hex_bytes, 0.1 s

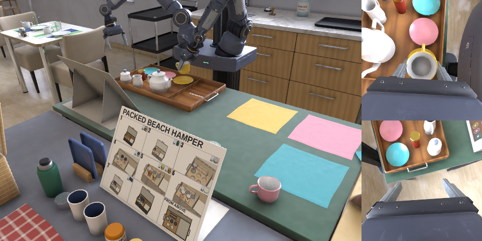R -413 527 1835, 28 90 -32, -76 0 -65, 109. L -3 591 1615, -39 87 31, 63 0 78, 68. Base. Camera 711, -2 51 86, 100 3 0

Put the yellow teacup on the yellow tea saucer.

80080080080080080002E7D180488080080080078B800800800
